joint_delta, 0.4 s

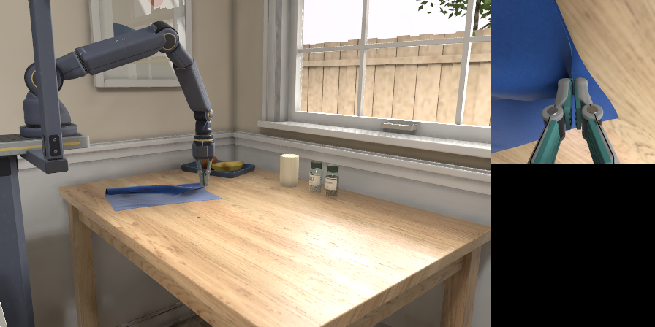R joints 15 65 25 87 -39 37 -22, 586 12 42, 0 0 -100, 78 -63 0, 1. Camera -161 -1115 381, 62 76 -20, 77 -63 0

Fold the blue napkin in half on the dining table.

R515499490498513496518499
